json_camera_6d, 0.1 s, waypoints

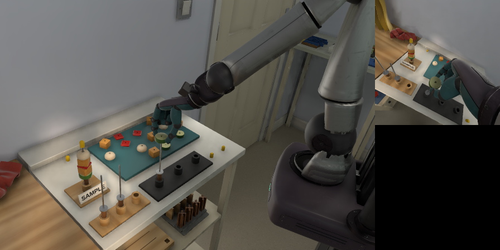R -71 28 884, -28 91 31, -78 -41 48, 19, tips 15 23 124, 15 69 125, 7 45 63, -10 43 56, -22 41 51. Camera 710, 9 -83 -55
{"arm": {"position": [-0.071, 0.028, 0.884], "rotation": [-0.565, 0.107, -0.818, -0.775, -0.408, 0.483], "gripper": 0.019, "thumb": [0.015, 0.023, 0.124], "index": [0.015, 0.069, 0.125], "middle": [0.007, 0.045, 0.063], "ring": [-0.010, 0.043, 0.056], "little": [-0.022, 0.041, 0.051]}}

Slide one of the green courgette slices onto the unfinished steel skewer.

{"arm": {"position": [-0.073, 0.045, 0.895], "rotation": [-0.571, 0.102, -0.814, -0.770, -0.410, 0.489], "gripper": 0.005, "thumb": [0.016, 0.036, 0.122], "index": [0.017, 0.056, 0.122], "middle": [0.007, 0.045, 0.063], "ring": [-0.010, 0.043, 0.056], "little": [-0.021, 0.041, 0.052]}}
